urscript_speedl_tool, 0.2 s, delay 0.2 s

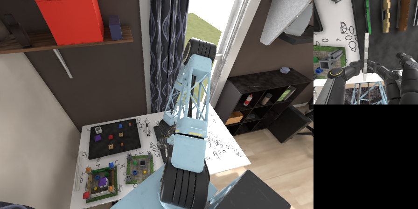R 71 1014 525, 2 100 0, 99 -2 10, 2, tips 0 -15 174, 30 94 176, 0 11 176, -30 96 176. Base. Camera 1163, 0 72 69, 100 0 0

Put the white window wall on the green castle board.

speedl(in_tool([-0.122, -0.151, -0.016, 0.00, -0.02, 0.05]), a=5)
rq_move(255)
set_thumb([0.000, 0.000, 0.000])
set_index([0.000, 0.000, 0.000])
set_middle([0.000, 0.000, 0.000])
set_ring([0.000, 0.000, 0.000])
set_base([0.000, 0.000, 0.00])
